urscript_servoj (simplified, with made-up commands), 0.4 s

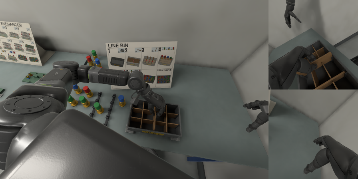R joints 64 78 -72 123 -127 61 -128, 426 -329 1026, 0 0 -100, 100 1 0, 96, tips 15 -12 123, 21 106 124, 4 106 125, -13 107 122, -28 104 102. L joints 51 46 -78 118 80 -47 -10, 289 31 934, -22 -15 -96, -24 97 -10, 1, tips 15 -38 124, 23 -54 125, 7 -53 125, -10 -42 59, -22 -41 54. Torso joints 395. Base. Head 28 56. Camera 54 32 1475, 49 26 -83, 47 -88 0
right: servoj([1.1092, 1.3617, -1.2522, 2.1389, -2.2130, 1.0621, -2.2369])
right: rq_move(0)
right: set_thumb([0.015, -0.012, 0.123])
right: set_index([0.021, 0.106, 0.124])
right: set_middle([0.004, 0.106, 0.125])
right: set_ring([-0.013, 0.107, 0.122])
right: set_little([-0.028, 0.104, 0.102])
left: servoj([0.8935, 0.8001, -1.3561, 2.0661, 1.4037, -0.8290, -0.1813])
left: rq_move(253)
left: set_thumb([0.015, -0.038, 0.124])
left: set_index([0.023, -0.054, 0.125])
left: set_middle([0.007, -0.053, 0.125])
left: set_ring([-0.010, -0.042, 0.059])
left: set_little([-0.022, -0.041, 0.054])
set_torso([0.395])
set_base([0.000, 0.000, 0.0000])
set_head([0.4881, 0.9764])

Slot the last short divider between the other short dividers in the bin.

left: servoj([0.8397, 0.7829, -1.3791, 2.0046, 1.3816, -0.7836, -0.2439])
left: rq_move(255)
left: set_thumb([0.015, -0.043, 0.123])
left: set_index([0.023, -0.052, 0.124])
left: set_middle([0.006, -0.050, 0.124])
left: set_ring([-0.011, -0.042, 0.059])
left: set_little([-0.021, -0.040, 0.054])
set_base([0.000, 0.000, -0.0002])
